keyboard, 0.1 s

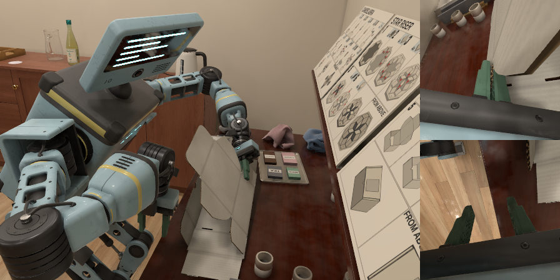R -125 583 680, -6 100 2, 98 7 -21, 50. L 137 581 945, 3 42 -91, -75 61 25, 2. Base. Camera 669, 2 43 90, 100 -4 0

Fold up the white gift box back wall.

L> d2 s1 j2 x2
